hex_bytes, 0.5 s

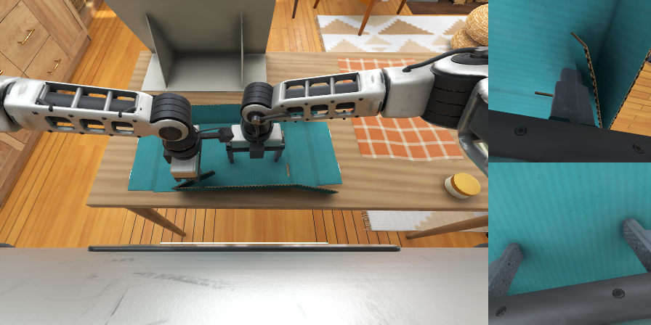R 27 508 275, 0 100 0, 100 0 4, 110. L -118 482 219, 0 100 -2, 2 -2 -100, 0. Base. Head 0 63. Camera 523, 0 89 46, 100 0 0

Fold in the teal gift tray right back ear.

80080080080080080000057574C7FB800800800FFF800800800800800
